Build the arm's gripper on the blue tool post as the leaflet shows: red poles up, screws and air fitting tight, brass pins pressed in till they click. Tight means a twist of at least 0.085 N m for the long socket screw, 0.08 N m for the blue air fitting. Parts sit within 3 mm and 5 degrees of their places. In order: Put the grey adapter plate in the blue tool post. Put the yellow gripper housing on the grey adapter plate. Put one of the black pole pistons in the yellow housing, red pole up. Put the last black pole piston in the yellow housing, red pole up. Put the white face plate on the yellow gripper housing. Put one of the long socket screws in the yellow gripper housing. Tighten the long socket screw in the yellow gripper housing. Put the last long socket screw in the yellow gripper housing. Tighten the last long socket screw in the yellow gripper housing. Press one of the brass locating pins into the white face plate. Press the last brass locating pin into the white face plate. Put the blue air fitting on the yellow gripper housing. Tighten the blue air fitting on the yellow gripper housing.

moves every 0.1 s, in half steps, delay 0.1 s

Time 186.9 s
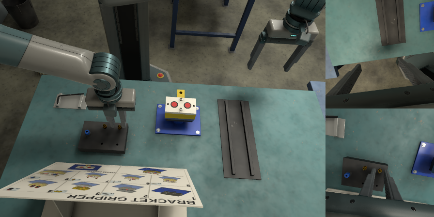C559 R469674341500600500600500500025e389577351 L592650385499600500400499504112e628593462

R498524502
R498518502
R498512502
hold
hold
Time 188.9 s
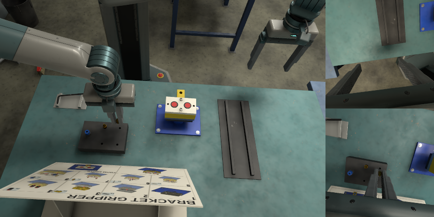C559 R469668341500600500600500500011e388574352 L592650385499600500400499504112e628593462

hold
R506486503500490500500
R517474504500480500500
R537464508500468500500
R554460513500462500500
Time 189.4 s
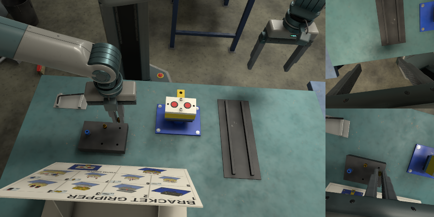C559 R470666341500600500600500507011e389573352 L592650385499600500400499504112e628593462

R570462515500458500500
R578464516500456500500e574484493
R584468518500454500500e580486494
R586470517498454498500
R588472519500454498500
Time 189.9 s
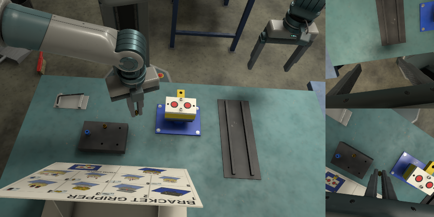C559 R486658344499600500593501538011e402570351 L592650385499600500400499504112e628593462

R590474519500456498500
R590476519500456498500
R591480521500456498500
R591484521500456498500
R588488519500456500500
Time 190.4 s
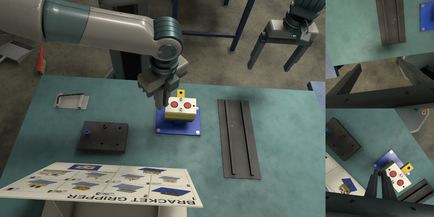C559 R506653349500600500575500566011e420569351 L592650385499600500400499504112e628593462

R586492517498454500500
R584496518498454498500
R578504516498456498500
R568510515500458498500
R549516511500464500500
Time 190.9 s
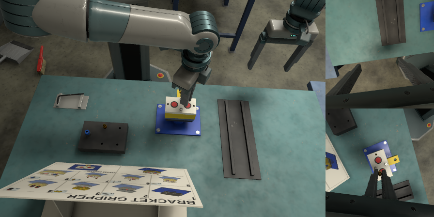C559 R524653353500600500550500587011e437572354 L592650385499600500400499504112e628593462

R533520507500472500500
R517516504500482498500
R504514504500490498500
hold
hold
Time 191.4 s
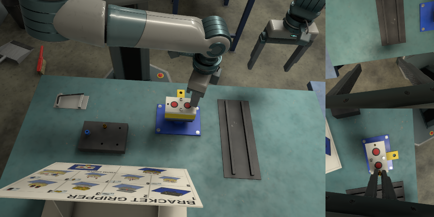C559 R530657354500600500535500594011e445576355 L592650385499600500400499504112e628593462

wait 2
R498500500
R498504500
R498506502
R498506502
R498504502500498500500
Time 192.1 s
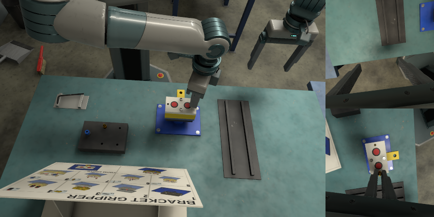C559 R530658354500600500534500594011e445577355 L592650385499600500400499504112e628593462

R498506502
R498506502
R498508502
hold
hold
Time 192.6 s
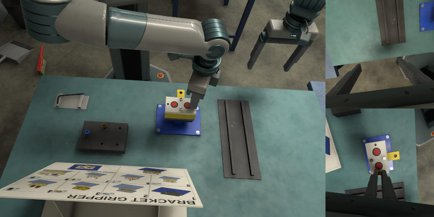C559 R530658354500600499534501594011e445577355 L592650385499600500400499504112e628593462

hold
R498508502e506502501
R498512502
R498516502
R498518502
R498522502
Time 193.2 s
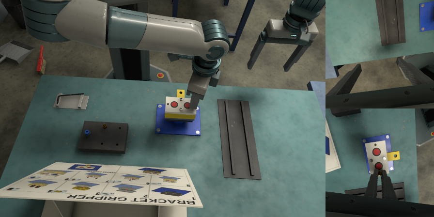C559 R530659354500600499534501594011e445577355 L592650385499600500400499504112e628593462

R498520502
hold
R496516502
hold
hold
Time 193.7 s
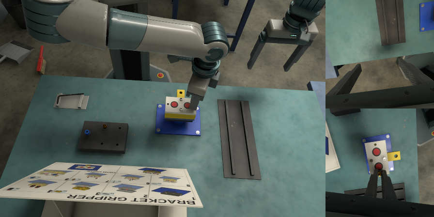C559 R530660354500600499534501594011e445577355 L592650385499600500400499504112e628593462

hold
R496506502
R496500502
R496498502
R496496502500500500515
R496496502500500500511
hold
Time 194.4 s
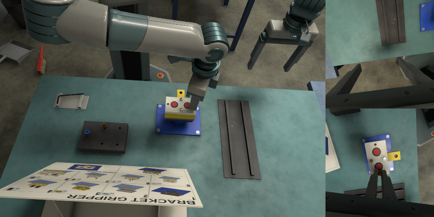C559 R530661354500600500534500594020e445577355 L592650385499600500400499504112e628593462

hold
hold
hold
R498482502
R496466502
R490452501500494500500
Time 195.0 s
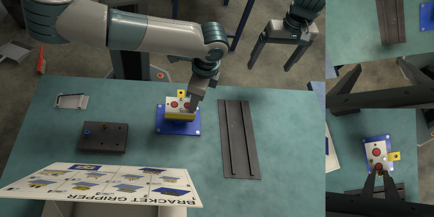C559 R530660354500600500534500594022e445577355 L592650385499600500400499504112e628593462

R480452500500484500503
R459464496500474500500
R439480492500464500500
R418494488500458500500
R404506488500456500500
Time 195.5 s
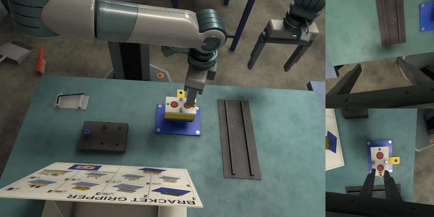C559 R524652353500600499521501598025e439573354 L592650385499600500400499504112e628593462

R394512487500454500500
R388518487500454502500
R386520487502454502500
R386522487502454502500e397520492
R384524486502454500500e397516498
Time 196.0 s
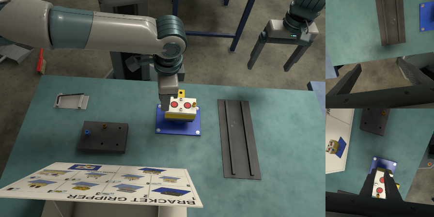C559 R503655349500600499488501599025e418575350 L592650385499600500400499504112e628593462

R384528486500454500500e396520502
R384530486500454500500e396524506
R386532485500456502500
R388532485500456502500
R392534487500456502500
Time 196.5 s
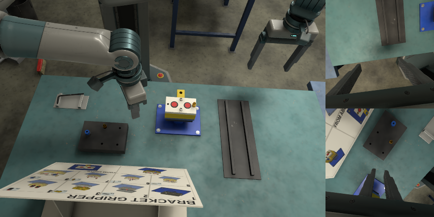C559 R479661345501600500455501590025e395579350 L592650385499600500400499504112e628593462

R400534488500456500500
R413534491500458500500
R433530495500466500500
R453526497500472502500
R472520499500480502500
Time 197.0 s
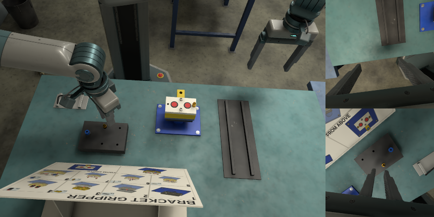C559 R459668342501600500430501572025e376585354 L592650385499600500400499504112e628593462

R486514499500486502500
R494506501500492500500
hold
hold
hold
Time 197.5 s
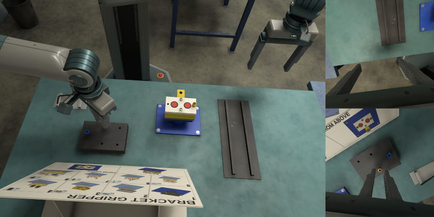C559 R456671342500600500423500564025e374587354 L592650385499600500400499504112e628593462

R498506502
R498516502
R496526502e504508498
R498532500
R498530500
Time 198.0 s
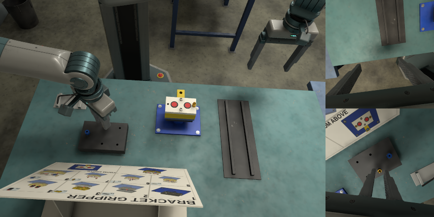C559 R456674342500600500423500564025e374588354 L592650385499600500400499504112e628593462

R498526502
R498518504
R498512504
R498506502
hold
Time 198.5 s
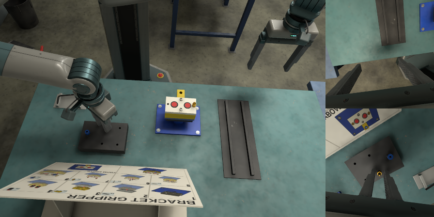C559 R456679342500600500423500564025e374590354 L592650385499600500400499504112e628593462

hold
R498500502500500500475
hold
hold
R498498502
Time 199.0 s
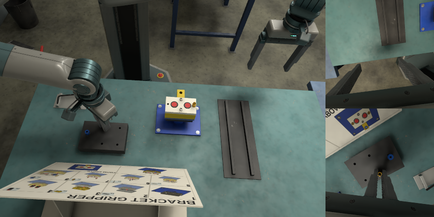C559 R456679342500600500423500564011e374591354 L592650385499600500400499504112e628593462

R498496502
R498488502
R498478502
R498462500
R498452500
R498446500
R496452502
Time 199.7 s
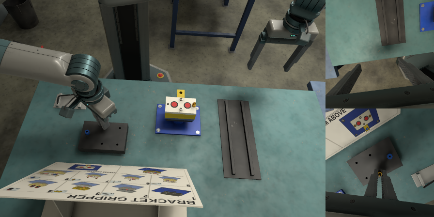C559 R456674342500600500423500564011e374588354 L592650385499600500400499504112e628593462

R498466502
hold
hold
hold
hold
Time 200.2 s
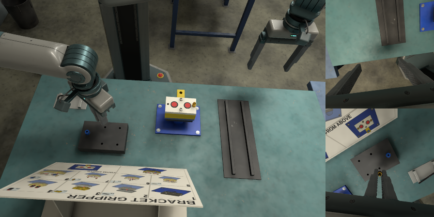C559 R456668342500600500423500564011e373585355 L592650385499600500400499504112e628593462

R513492505500492500500
R529486509500482500500
R558478514500474500500
R580470520500468500500e578478478
R601464526498464500500
R613460529498464498500
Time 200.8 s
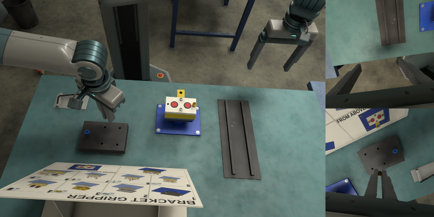C559 R463665344500600501416500554011e381583353 L592650385499600500400499504112e628593462

R618462532500464498500
R620464530500464498500
R620468530500462500500
R619470528500462500500e622488494
R607478525500464500500e610490499
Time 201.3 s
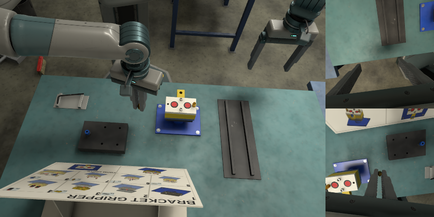C559 R488658350500600500404500529011e404579349 L592650385499600500400499504112e628593462

R593484523500468498500
R566496517500474498500
R543506512500478498500
R521512506
R508512503500492498500
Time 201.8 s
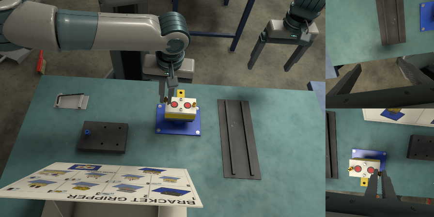C559 R507655354500600500400500507011e423578350 L592650385499600500400499504112e628593462

hold
hold
hold
hold
R498500502
R498504502
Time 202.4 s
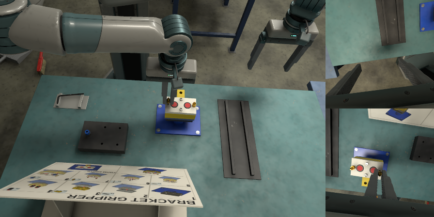C559 R508657355500600500400500504011e424579350 L592650385499600500400499504112e628593462

R498506502
R498506502
R498504502
R498504502
R498506502
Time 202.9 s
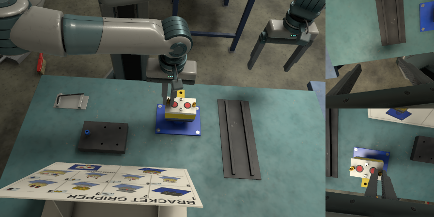C559 R508658355500600500400500504011e424580349 L592650385499600500400499504112e628593462

R498506502
hold
R498504502500500500500
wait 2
R498508502
R498510502
R498514502
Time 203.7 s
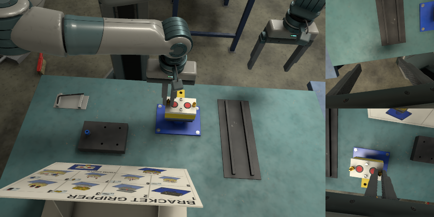C559 R508659355500600500400500504011e424580349 L592650385499600500400499504112e628593462

R498516502
R498520504
R498522504
hold
hold
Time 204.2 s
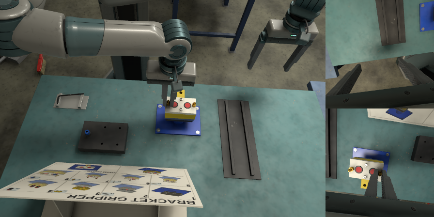C559 R508660355500600500400500504011e424581349 L592650385499600500400499504112e628593462

R498506504
R498500504
R498498504
R498496504500500500515
R498496504500500500511
hold
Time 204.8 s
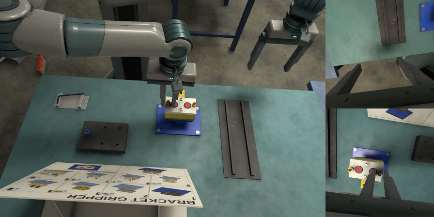C559 R508661355500600500400500504025e424581349 L592650385499600500400499504112e628593462

hold
hold
R498498500
hold
hold
hold
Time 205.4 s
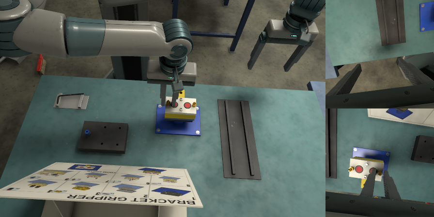C559 R508660355500600500400500504022e425581349 L592650385499600500400499504112e628593462

R496482502
R494464501500498500500
R484442498500492500500
R467434493500486500506
R432452483500478500500
R399480474500472500500e401496498
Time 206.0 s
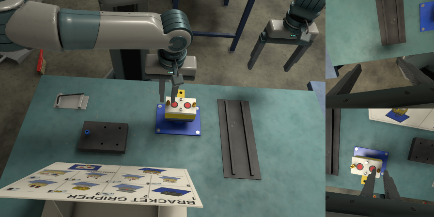C559 R506653354500600500400500500028e422577350 L592650385499600500400499504112e628593462

R376508466500468500500e385508499
R370522465500470500500
R370530465500470500500
R372534467500472500500
R374538466500472502500
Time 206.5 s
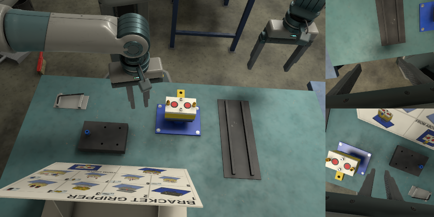C559 R483653347501600500402500479028e398578350 L592650385499600500400499504112e628593462

R374542466500472502500
R376546468500472502500e394530529
R378548470500472500500
R391550475500474500500
R405546477500476502500
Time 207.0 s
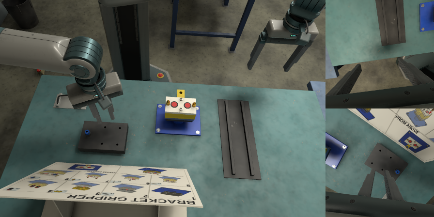C559 R457662339500600500409500459028e374585355 L592650385499600500400499504112e628593462

R430540483500480502500
R452530487500484502500
R475522492500488500500
R488514497
R494508499
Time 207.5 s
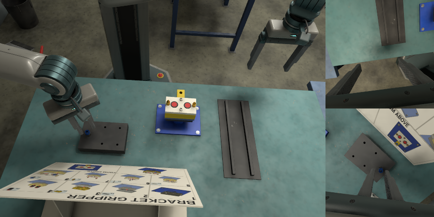C559 R443671335500600501416500446028e363591359 L592650385499600500400499504112e628593462

hold
hold
hold
R498506502
R498514502
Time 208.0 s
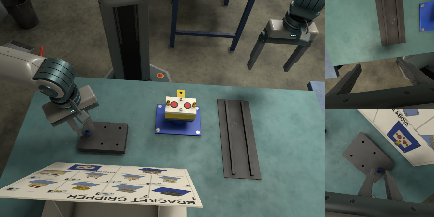C559 R442672334500600500416500445028e362591359 L592650385499600500400499504112e628593462

R498520502
R500520502
R500516502
R500512502
hold
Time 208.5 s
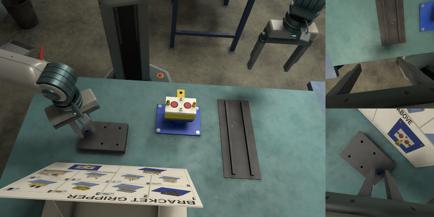C559 R442676334500600500416500445028e363593359 L592650385499600500400499504112e628593462

hold
hold
R498498502500498500472
hold
hold
hold
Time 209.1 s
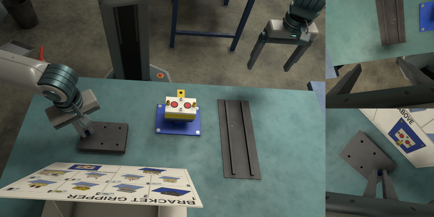C559 R443676334500600500417500445014e363594359 L592650385499600500400499504112e628593462

R498494502
R498486502
R498470502e502480500
R500454500
R500446500
R500448502
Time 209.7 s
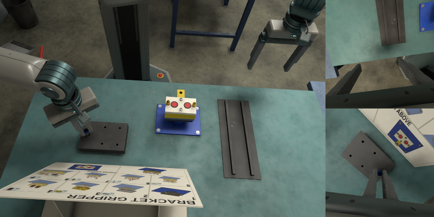C559 R442673334500600500417500445014e362591359 L592650385499600500400499504112e628593462

R498460502
R498476502
hold
hold
hold
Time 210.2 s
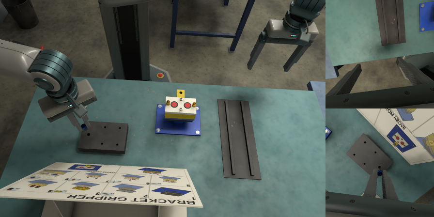C559 R442665334500600500417500445014e362588359 L592650385499600500400499504112e628593462

R513494509500496500500
R530488515500490500500
R555480527498486500500
R576474535498482500500
R595470543500482500500e579476468
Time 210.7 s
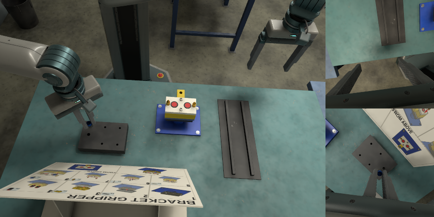C559 R448663337500600500420500440014e365587358 L592650385499600500400499504112e628593462

R605468546500480500500
R611468547500482500500
R613470549500482498500
R613472549502482498500
R611474549502482498500
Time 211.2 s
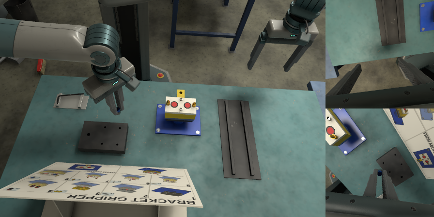C559 R471657347500600500429500430014e385582352 L592650385499600500400499504112e628593462

R611476549500482500500e617480484
R612476551500482500500
R614478551500480498500
R612482551500480498500
R612488551500480498500
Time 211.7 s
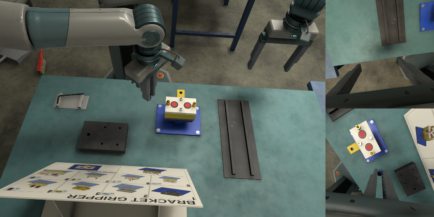C559 R495652357499600500439500421014e409578349 L592650385499600500400499504112e628593462

R609494549500480498500
R597504545500482498500
R580514536500484498500e586510512
R553522525500486498500
R530524517500490498500
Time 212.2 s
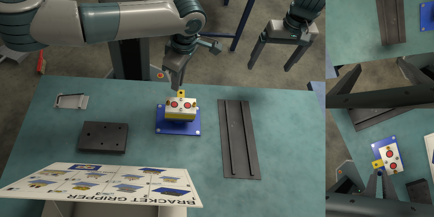C559 R516653366499600500450500413014e432579351 L592650385499600500400499504112e628593462

R511520509500494498500
R503514506
R500508502
hold
hold
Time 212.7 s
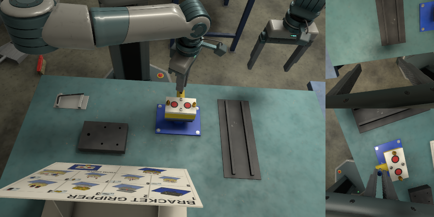C559 R519657368500600500454500411014e436581351 L592650385499600500400499504112e628593462

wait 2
R496500500
R496504500
R498506502
R498506502
R498504502
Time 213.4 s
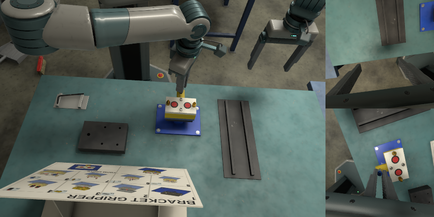C559 R519658368500600500454500411014e436582351 L592650385499600500400499504112e628593462

R498504500
R496506500
R496506502
R498504502
hold
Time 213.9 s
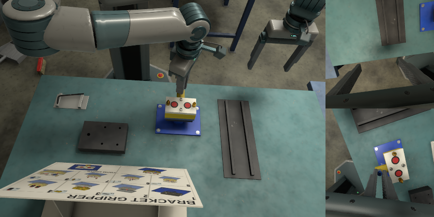C559 R519659367500600500454500411014e436583351 L592650385499600500400499504112e628593462

hold
R498502504500544500500
R498502504500588500500
R498502504500624500500
R498502504500634500500e506486503
